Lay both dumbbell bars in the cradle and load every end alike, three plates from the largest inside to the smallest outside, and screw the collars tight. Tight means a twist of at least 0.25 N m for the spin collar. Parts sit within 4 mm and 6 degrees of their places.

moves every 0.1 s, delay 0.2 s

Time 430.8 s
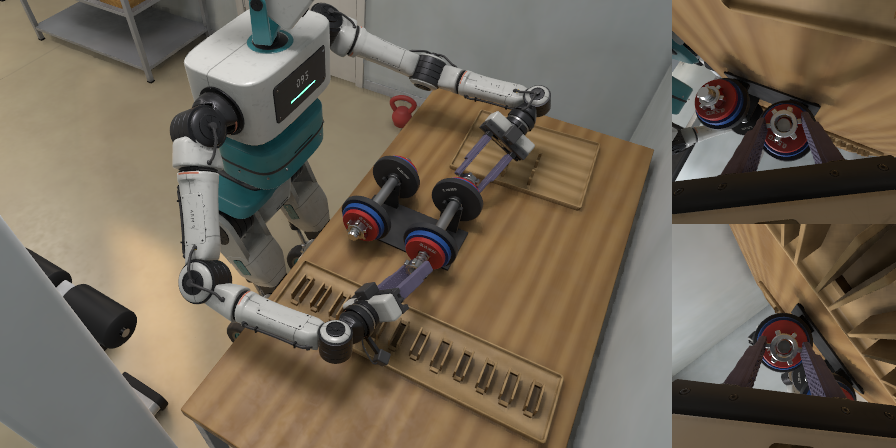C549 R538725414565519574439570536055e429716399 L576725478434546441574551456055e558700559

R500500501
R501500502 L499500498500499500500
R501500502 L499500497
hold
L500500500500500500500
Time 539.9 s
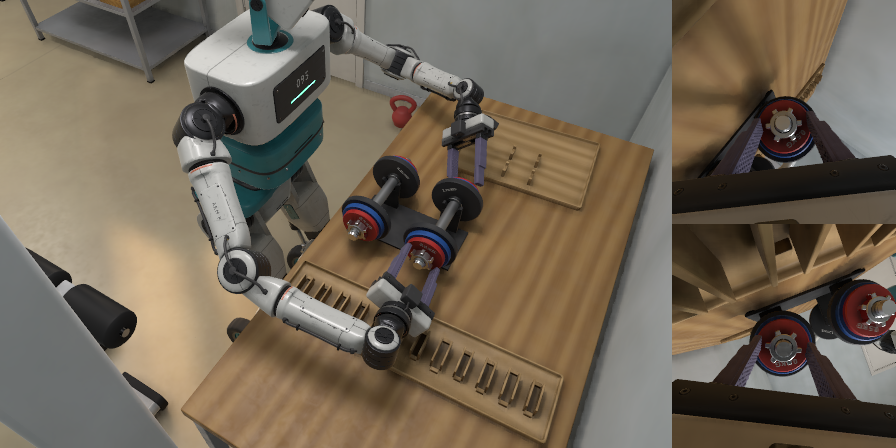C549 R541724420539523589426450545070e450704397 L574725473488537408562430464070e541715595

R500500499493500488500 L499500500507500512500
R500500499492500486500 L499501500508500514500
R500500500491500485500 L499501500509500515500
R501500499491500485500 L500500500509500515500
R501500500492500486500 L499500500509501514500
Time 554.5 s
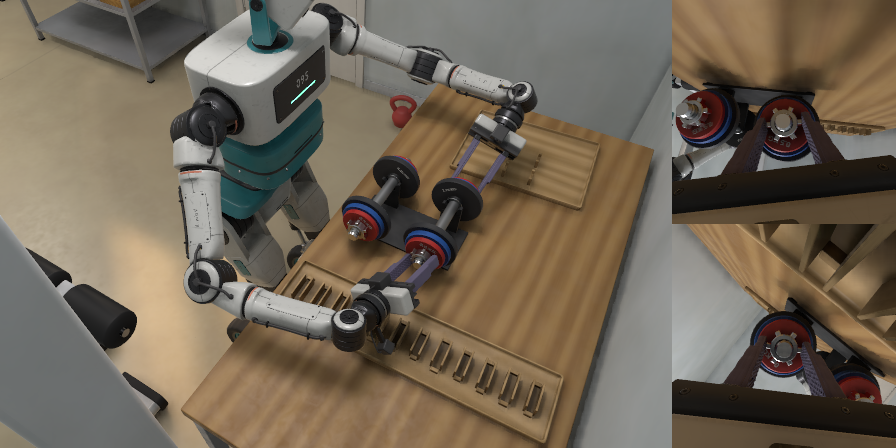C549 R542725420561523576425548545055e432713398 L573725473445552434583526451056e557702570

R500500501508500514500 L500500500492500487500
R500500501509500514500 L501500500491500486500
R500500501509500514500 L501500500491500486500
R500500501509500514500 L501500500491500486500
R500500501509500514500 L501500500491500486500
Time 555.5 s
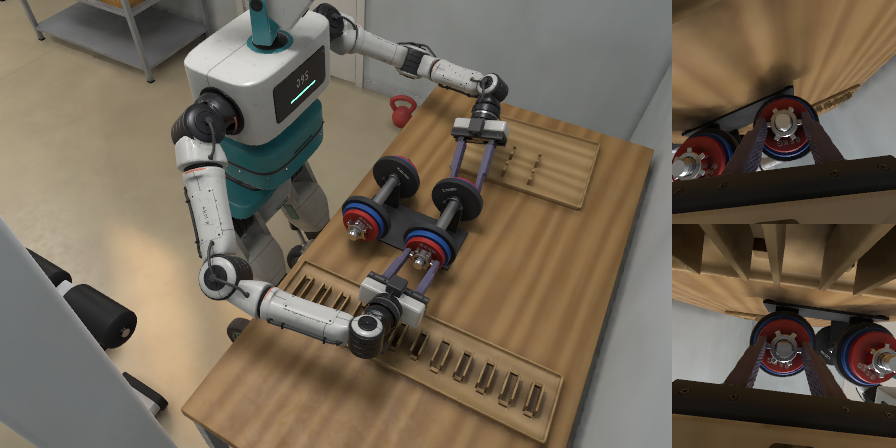C549 R541725420548526584415492551055e443708397 L573725472472550418581467452055e549710587

R500500500509500514500 L501500499491500486500
R500500500508500514500 L501500499492500486500
R500500500508500514500 L501499499492500487500
R500500500507500511500 L501499499493500489500
R500500500504500507500 L502499499495500492500
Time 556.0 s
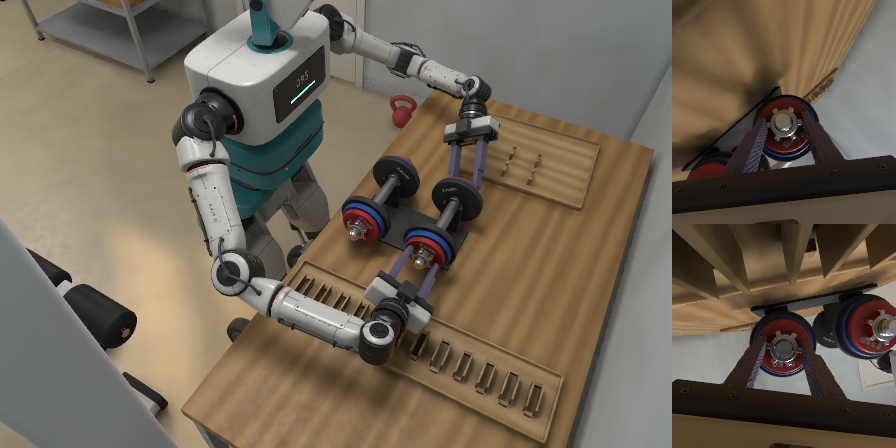C549 R541725421541524588421460547055e449705397 L573725472484541410568439460055e543714594

R500500500502500504500
hold
hold
L500500500
hold
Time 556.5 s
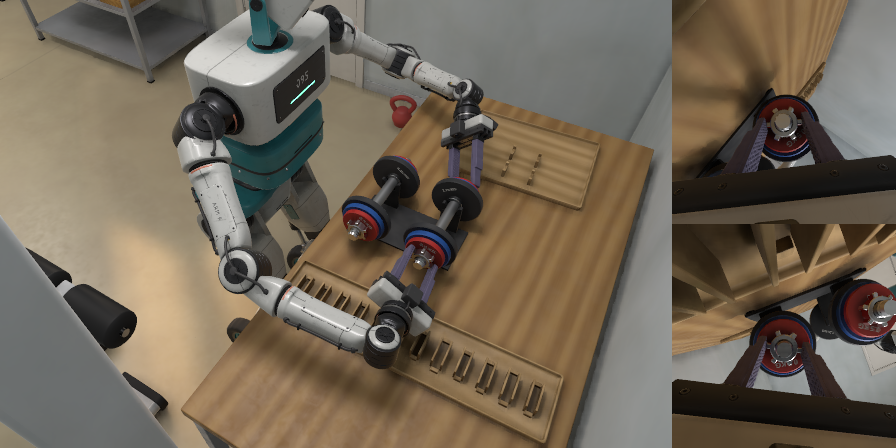C549 R541725421539522589426450545055e451705398 L573725472488537408562430463055e542715595

hold
hold
R500500500500500500515 L500500500500500500515
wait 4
R500500500498500497500 L500500500502500503500
R500500500496500493500 L501500500504500506500
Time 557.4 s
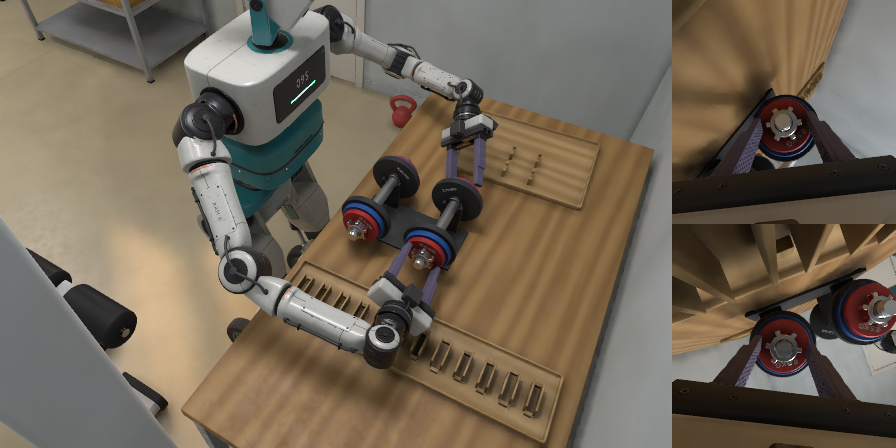C549 R541725421539522589426450545070e451705398 L573725472488537408562430464070e542715595

R500500500494500490500 L500500500506500510500
R501500499493500487500 L498501500508500513500
R501501500492500486500 L499501500508500514500
R500501500491500486500 L500500500508500514500
R500500499491500485500 L499500500509500514500
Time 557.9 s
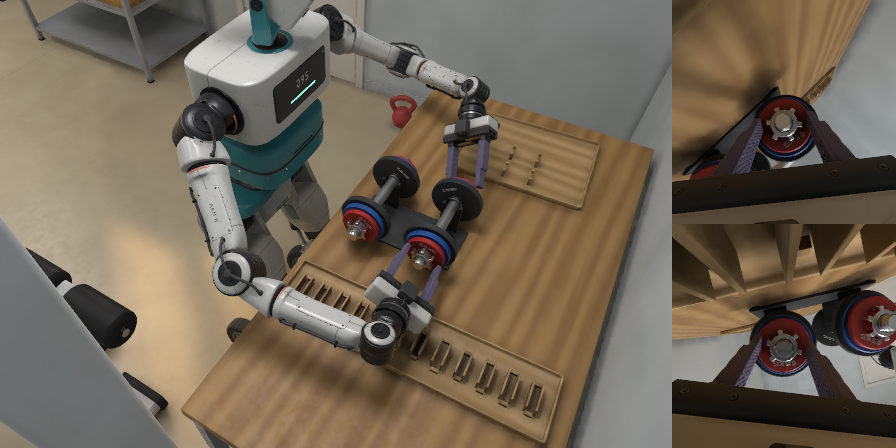C549 R542725421543524587419468549070e446707397 L573725472481544412572446457070e546712591

R500500499492500485500 L498500500509500514500
R500500500492500486500 L499500500509500515500
R500499500492500486500 L500501501509500515500
R500500500492500486500 L500500500508500514500
R501500500491500485500 L500500500508500514500
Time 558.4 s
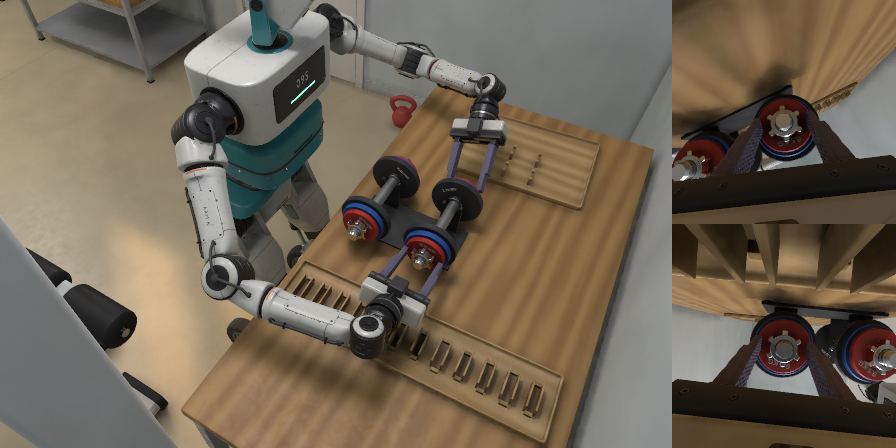C549 R541725420550526583414501552070e440710397 L573725472467551420584476450070e552708583

R500500500491500485500 L499500500509500514500
R500500500492500486500 L500501500509500514500
R501500500492500486500 L500501500509500514500
R501500500492500486500e493503501 L500500500509500514500
R500500499493500489500 L499499500507500511500
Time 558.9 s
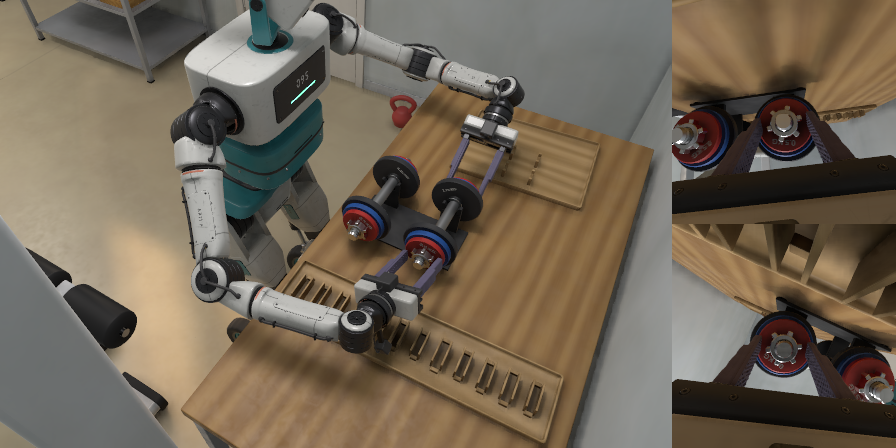C549 R542725421557524578419533549070e435713398 L573725472453553429586509449070e556704574

R500500500495500492500 L499499500505500508500
R500500501498499495500
hold
R500499500500500500500 L501501500500500500500
R500500500500500500460 L500501500500500500460
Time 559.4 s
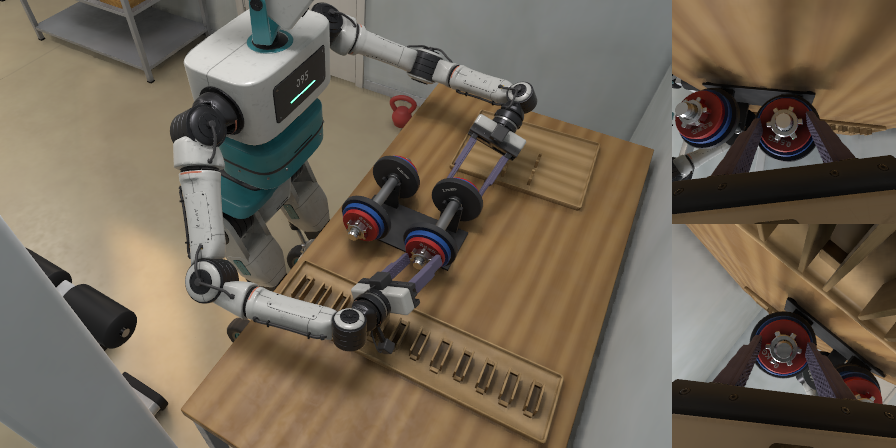C549 R542725420561522576426550544070e433714399 L572725472444551435583527451070e557702569

R500501500500500500460 L500500500500500500460
R500500500500500500460 L500500500500500500460
R500500500500500501460
R500499500500500500490
R500499500500500500490 L500500500500500500460
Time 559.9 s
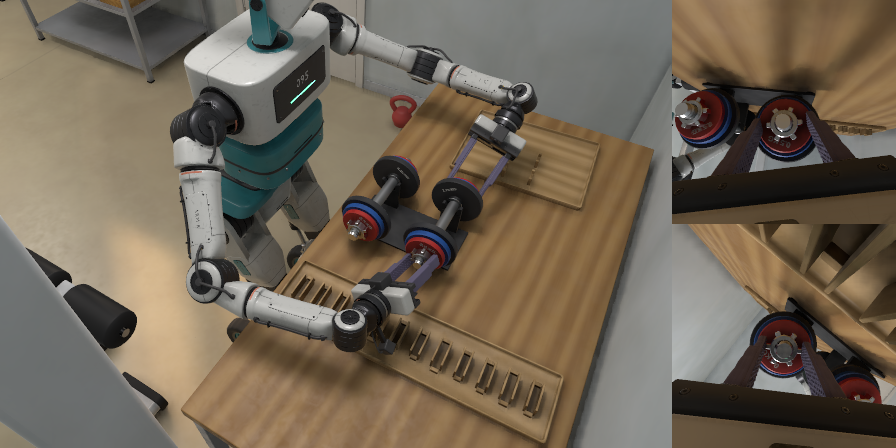C549 R542725420561522576426550544055e433714399 L573725472444551435583527451065e557702568

R500499500500500500490 L500500500500500500490
L500500500500500500490
L500500500500500500490
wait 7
L500501500
hold
hold
R499498500502500503500 L500501500498500497500
R499498500503500506500 L500501500497500494500
R499498500505500509500 L501501500495500491500
R499498500507500512500 L501501500493500488500
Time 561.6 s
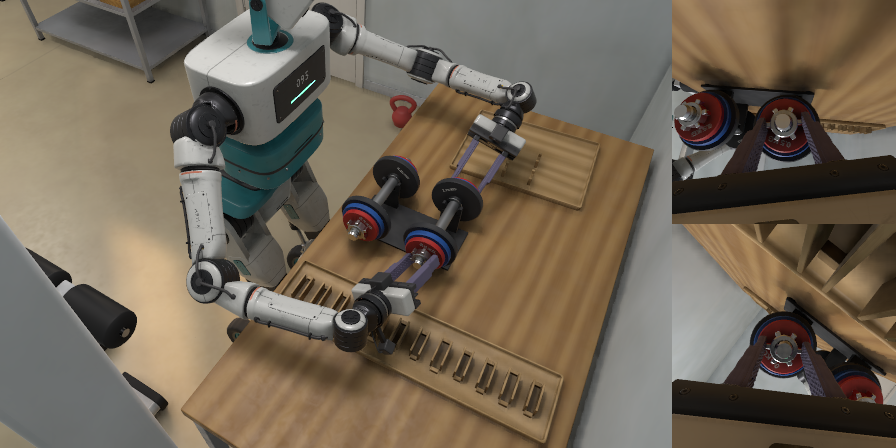C549 R542725420560523577423545546055e433714399 L573725472446552433584522450055e557702570

R499498500508500513500 L501501500492500487500
R499498500508500512500 L501501500492499487500
R499498500508500512500 L501501500492499487500
R499498500508500513500 L501501500492500487500
R499498500508500513500 L501501500492500487500
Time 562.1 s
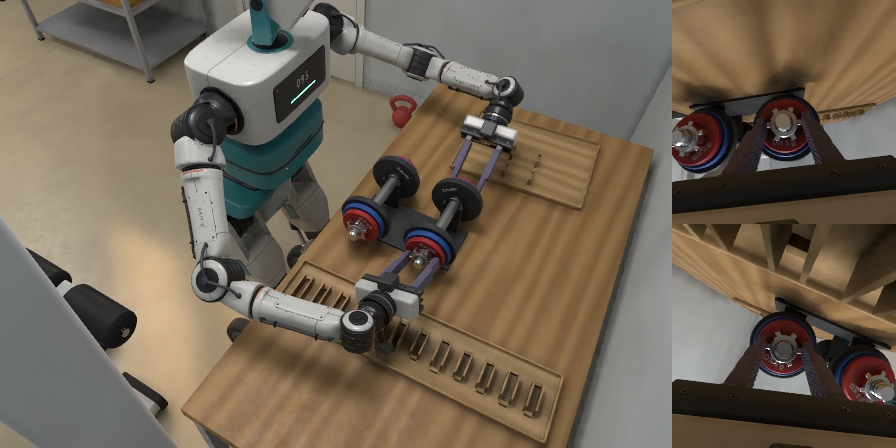C549 R542725421554526580416519551055e437711397 L573725472459553426586494449055e554706579

R499498500508500512500 L501500500492499487500
R499498500508500512500 L501500500492499487500
R499498500508500512500 L501500500493499487500
R500498500508500513500 L501500500493499487500
R500498500508500513500 L502500500492499487500
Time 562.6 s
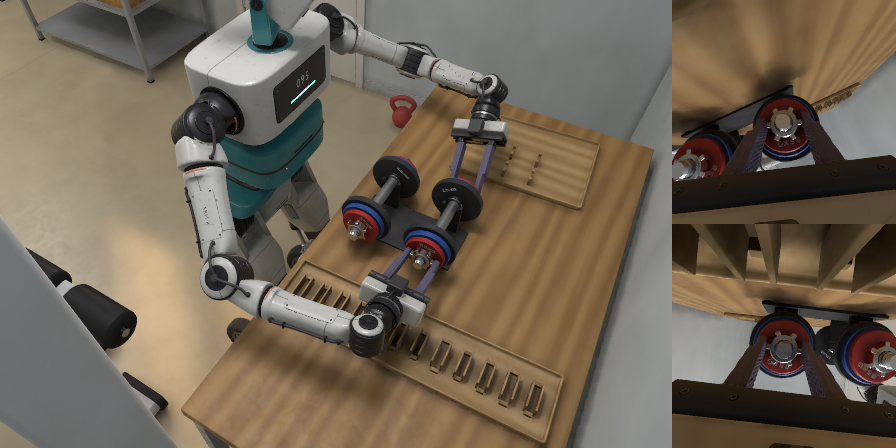C549 R541725421547526584415490551055e442708397 L573725472472549418581466452055e550709587

R500498500508500512500 L501500500492499487500
R500497500508500512500 L501500500492499487500
R500498500508500512500 L501500500492499487500
R500498500508500512500 L501500501492500488500
R500498500507500510500 L501500501494500490500
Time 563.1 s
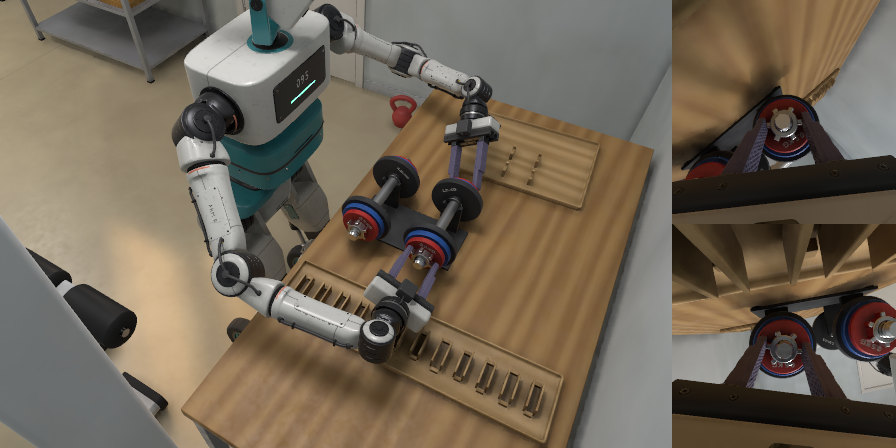C549 R541725421541525588421462548055e448706398 L573725472484542411569440459055e545712593

R500498500505500507500 L501500501496499493500
hold
hold
R500500500500500500500
hold
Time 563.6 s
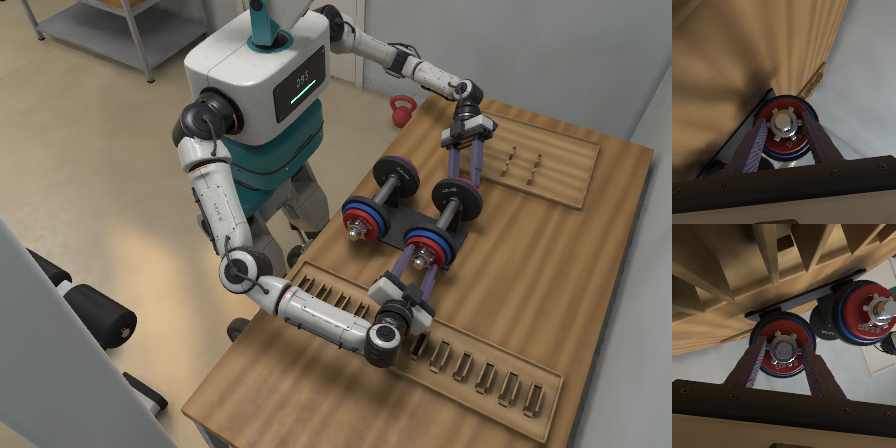C549 R541725421538523589426450545055e451705398 L573725472488538408562430463055e542714595

hold
hold
R500500500500500500515 L501501501500499500515
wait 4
R499500500499500498500 L500499500501500503500
R499499499497500494500 L500499501503500506500
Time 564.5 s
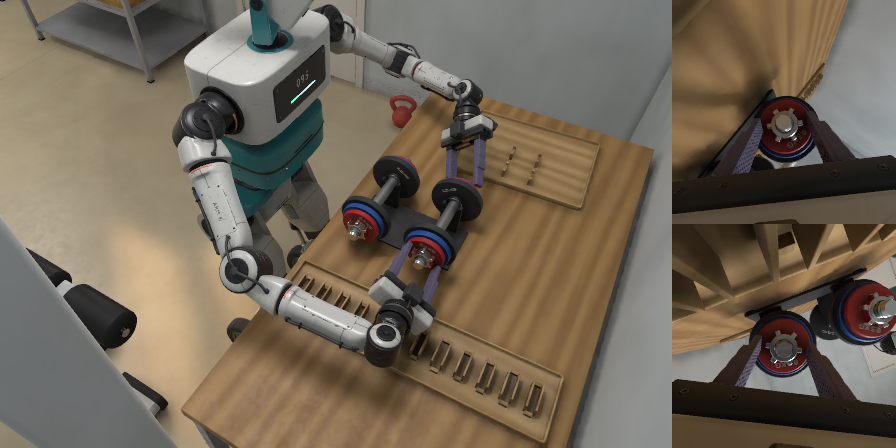C549 R541725421538523589426450545070e451705398 L573725472489538408562430464070e542714596

R500499499495500490500 L500499501506500509500
R500500499493500487500 L500500500508500513500
R500501500492500486500 L500500500508500514500
R500501500491500486500 L499501500508501514500
R500500500491500486500 L500500500509500515500
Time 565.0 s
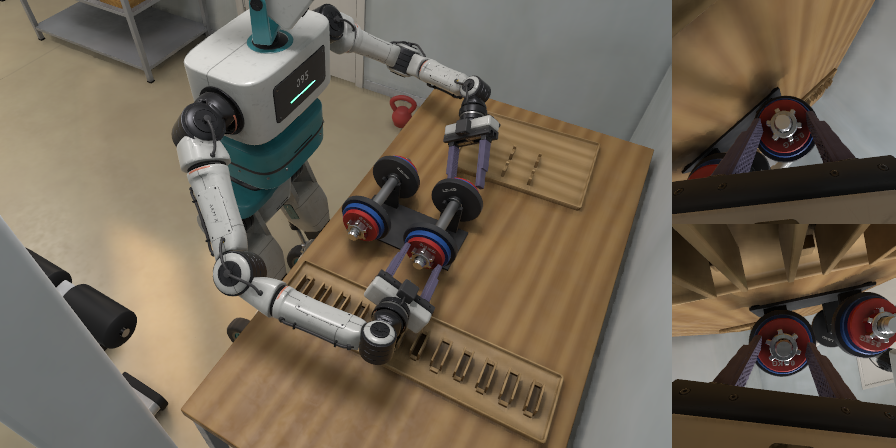C549 R541725421543525587418471549070e446707398 L573725472481545413574448457070e546711592

R500500499492500485500 L500500500509500515500
R500501499492500485500 L499500500509500514500
R501500500492500486500 L499501500509500514500
R501499500492500486500 L500500500509500514500
R500500500492500486500 L500500501508500514500
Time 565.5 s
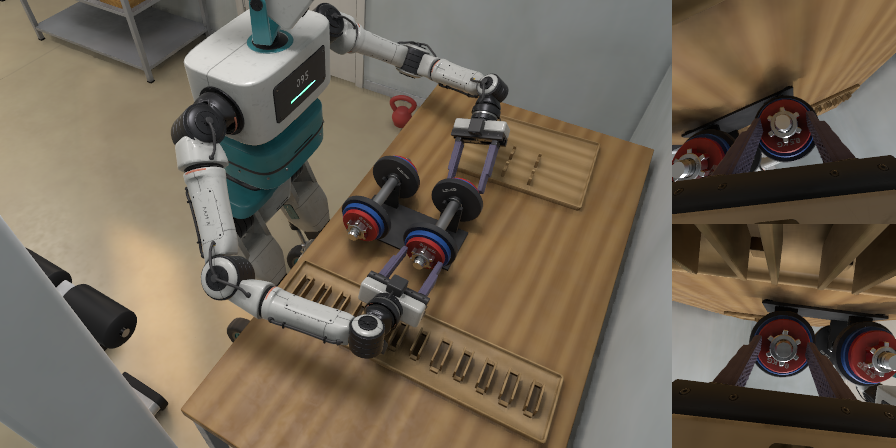C549 R541725421550526583414503551070e440710398 L573725472466551421584479450070e552707584

R500500499491500485500 L499500500508500514500
R500501500491500485500 L499500501509500514500
R500501500492500486500 L499499500509500514500
R500499500492500486500 L499500500509500514500
R500499500493500488500e492503501 L500500500507500512500
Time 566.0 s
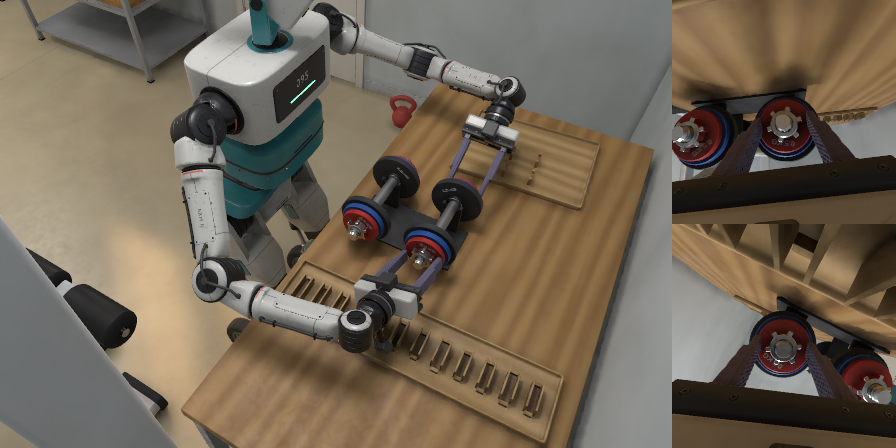C549 R542725421557524578420535548070e435714399 L573725473452553430585511449070e556703574

R500500500495500491500e494501500 L500500500505500508500
R500500500 L500500500503500504500
R500500500500500499500
hold
R500500500500500500460 L500501500500500500460
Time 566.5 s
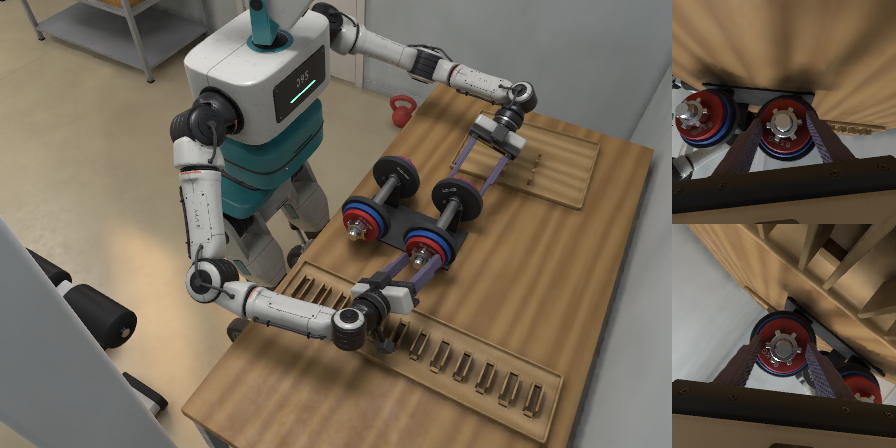C549 R542725420561522576426550545070e433715399 L573725473444551434583527451070e557701569

R500500500500500500460 L500501500500500500460
R500500500500500500460 L500500500500500500460
hold
R500500500500500500460 L500500500500500500460
R500500500500500500490 L500500500500500500490
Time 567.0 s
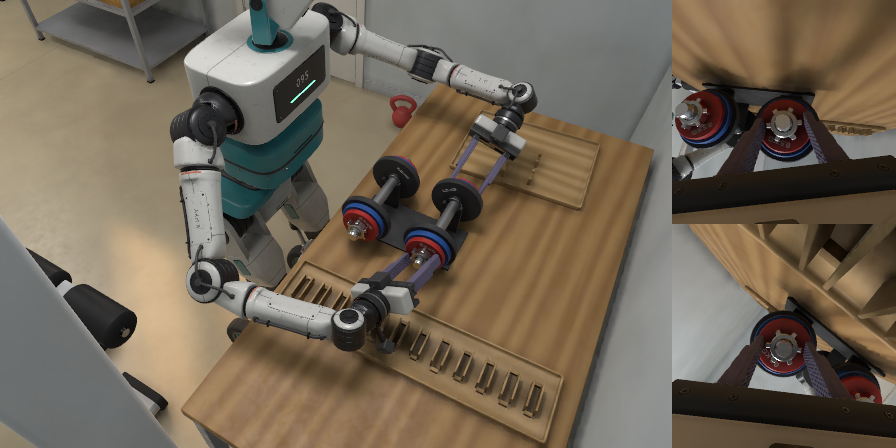C549 R542725420561522576426550545055e432715399 L573725473444551435583527451056e557701569

R500500500500500500490 L500500500500500500490
R500500500500500500490 L500500500500500500490
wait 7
R500501500
hold
hold
R500501500501500503500 L500500500498500497500
R500501500503500506500 L500500500496500494500
R500501500505500510500 L500500500494500491500
R500501500507500512500 L500500500493500489500
R500501501508500513500 L500500500493500488500
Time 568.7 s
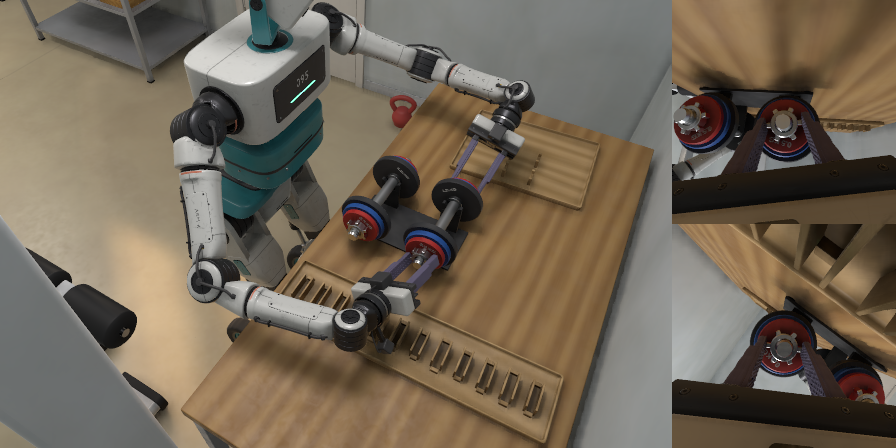C549 R542725421559523577422541547055e434714399 L573725472449552432585517450055e556703572

R500501501508500513500 L500500500492500487500
R500501501508500513500 L500500500492500487500
R500501501507500514500 L500500500492500488500
R499501501507500514500 L500500500492500488500
R499501501508500513500 L500500500492500487500
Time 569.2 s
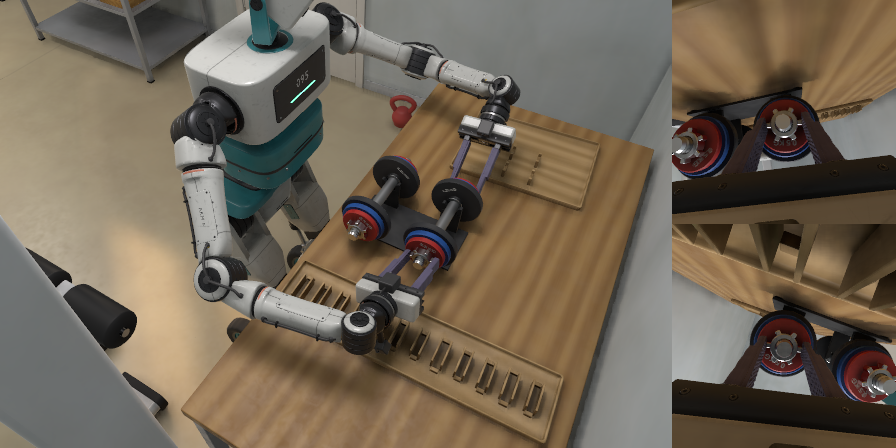C549 R541725421553525581415513551055e438711398 L573725472462552424585488449055e553706581

R499501501508500513500 L500500500493500487500
R500501501507500513500 L500500500493500488500
R500501501507499513500 L501500500492500488500
R500501501507499514500 L501500500492500487500
R500501501508499514500 L500500500492500487500
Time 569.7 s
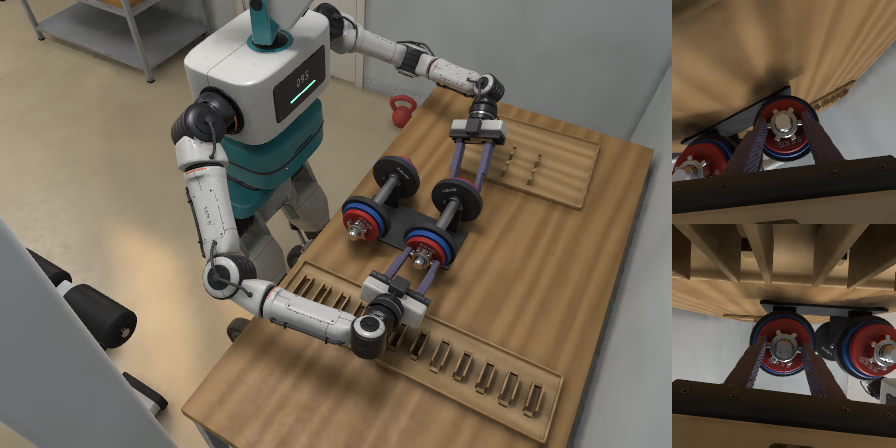C549 R541725421547525585415485551055e444709398 L573725472474548416579460453055e549709589

R500501501508500513500 L500500500493500488500
R500501501507500513500 L500500500493500488500
R500501501507499512500 L501500500492500488500
R500501501506500511500 L500499500493500489500
R500499500498501496500 L500500500503500504500
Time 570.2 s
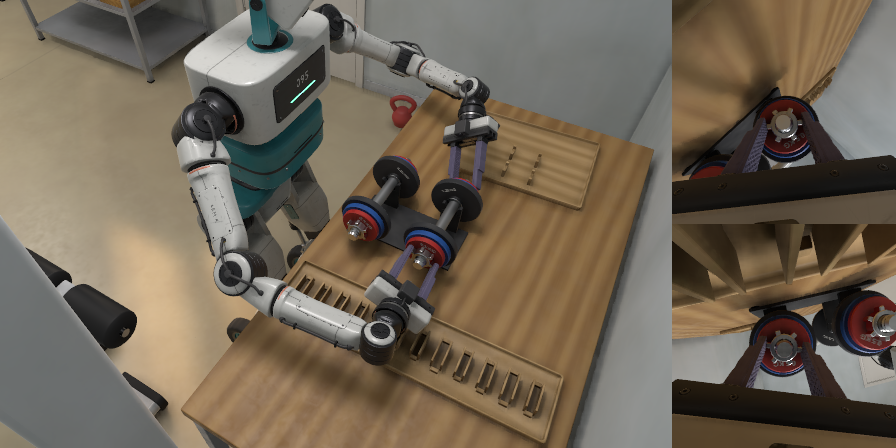C549 R541725421540523589422459546056e450706398 L573725472485540410568438461056e544713594

hold
R500499500498500497500
hold
hold
R501498499500500500500 L500500500499500499500
R501498499501500502500 L500500500498500498500
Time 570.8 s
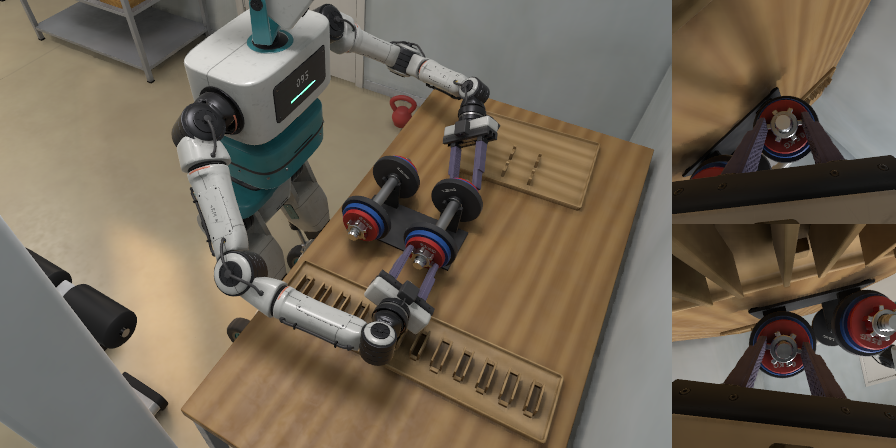C549 R541725421541524588421461548055e448707398 L573725472484542411569441459055e545712593

R501498499502500503500 L500500500498500496500
R501499500503500504500 L500499500497500495500
R501499500503500504500
L500500500498500496500
R501499500502501503500 L500500500
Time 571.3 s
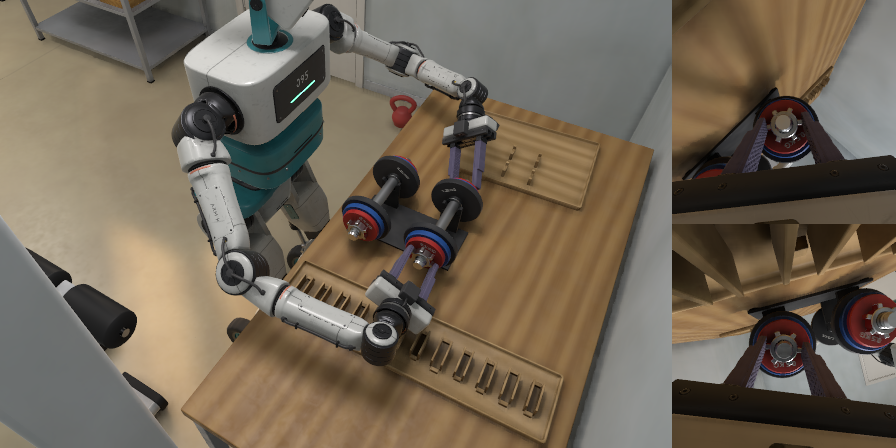C549 R541725421540524588422458547055e449706398 L573725472485541410568438461056e544712594

R501499500503501503500 L500500500498500497500
hold
R501500500502500503500 L500500500498500497500
hold
hold
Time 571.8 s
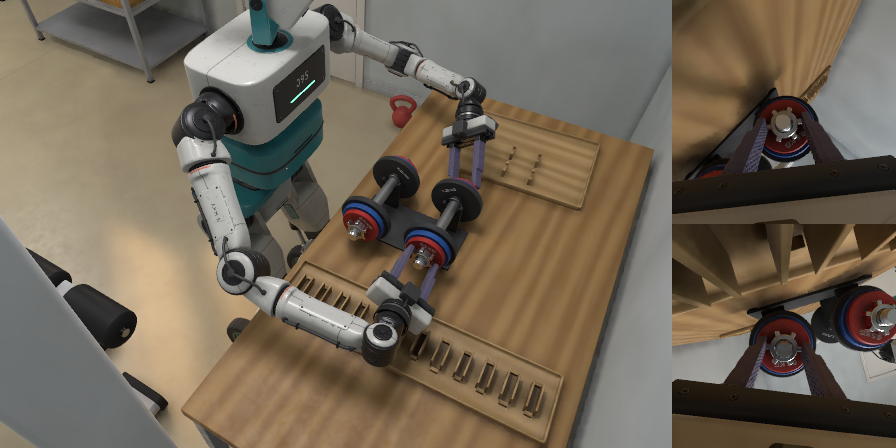C549 R541725421540523589423456546056e450706398 L573725472486540409566436461055e544713595

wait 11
R500500500501501502519 L500500500499500498520
hold
hold
hold
hold
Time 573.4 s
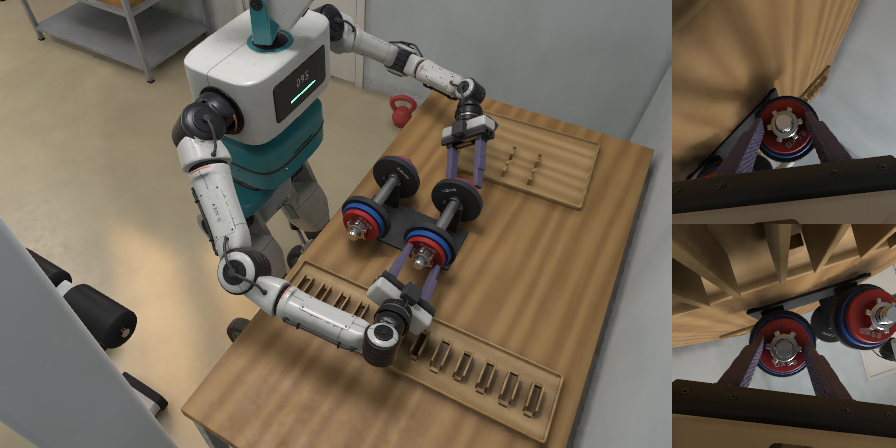C549 R542724421540523589423455546074e450706398 L573725472487540409565435462075e543713595

hold
R498500497 L503499503
R494498491 L507498509
R490496484 L510496515
R488495480 L511495520
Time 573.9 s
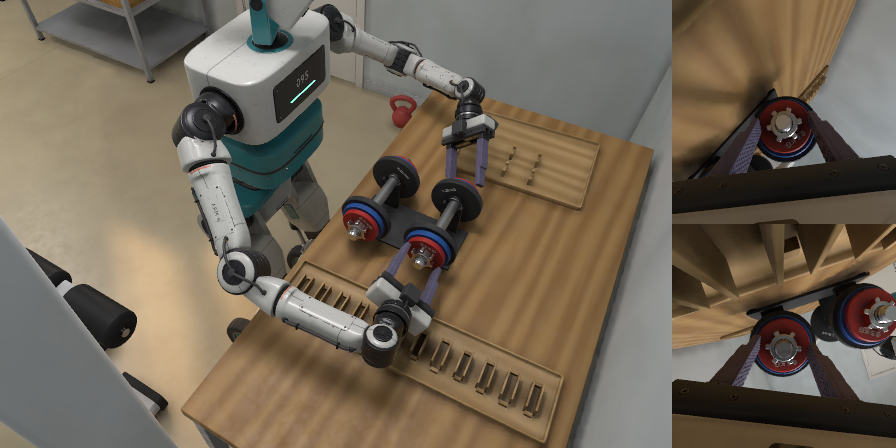C549 R540724419540523589424454546074e450706398 L574725474487539409565434462075e543712596

R486493479 L510494522
R484492481499500501500 L509491523
R480488484497500502500 L504485524502501499500
R475482488493500504500 L497480526505501497500
R472477492490500506500 L493476528506500496500
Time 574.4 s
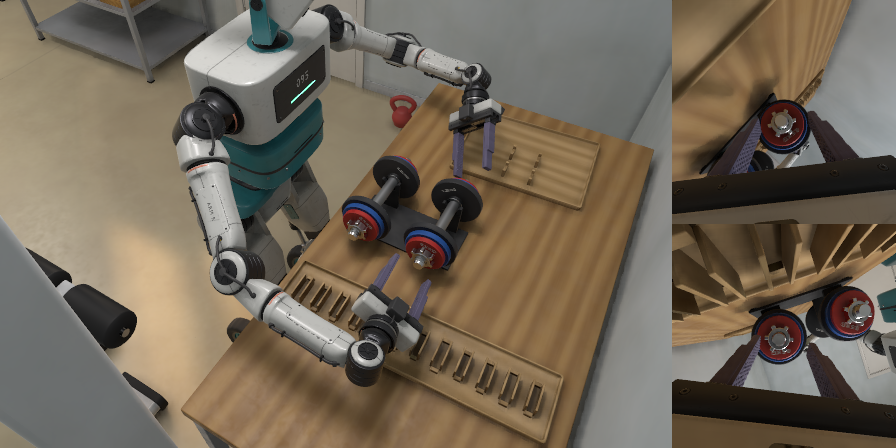C549 R532720409540525588425454547074e445702394 L579720486487541410564434461075e542707604

R470474495489499507500 L492473529506500496500
R470473496489499507500e472477487 L491472528507500497500
R470472495489500507500 L490471527507500497500
R471472494489500506500 L489471526507501496500
R473474495490500506500 L491473525506501496500
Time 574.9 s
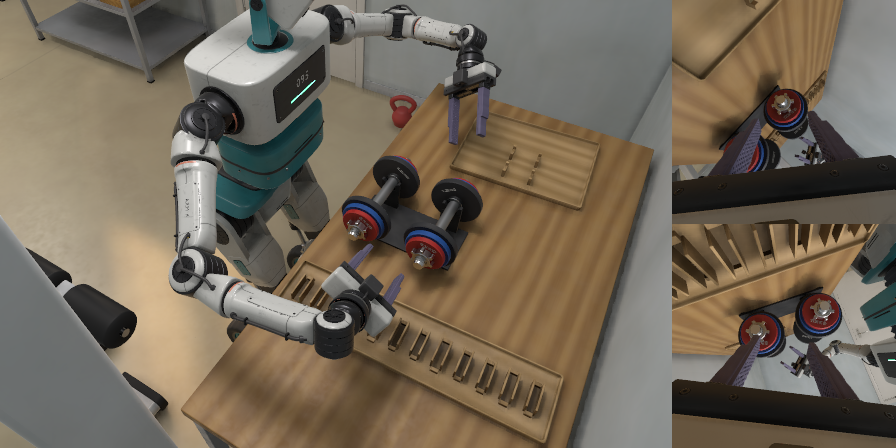C549 R515706405535548580431456557074e429691387 L575704502491553415560435453075e540691617

R478479496492500505500 L493478521505500497500
R484486498495499503500 L494485515504501498500
R491492499497499502500 L497491508
R497497499 L499496503
hold
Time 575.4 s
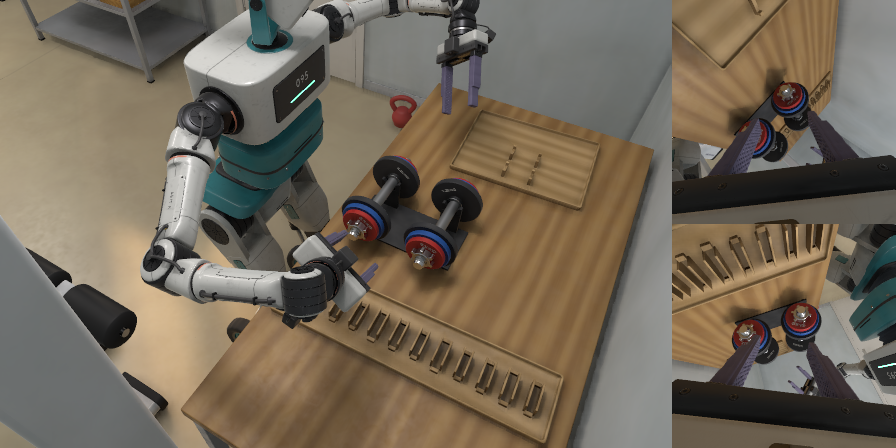C549 R505696403531561573434459563074e422684385 L571694512493560420556436447075e537680623

hold
hold
hold
hold
hold
